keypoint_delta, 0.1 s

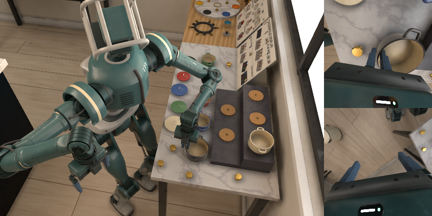R -223 866 459, 0 100 0, 63 0 78, 110. L 125 1177 789, 0 100 0, 95 0 -30, 14. Base. Camera 1216, 1 75 66, 100 -1 0

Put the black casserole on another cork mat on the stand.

L500500501487500503513500495 B500500500
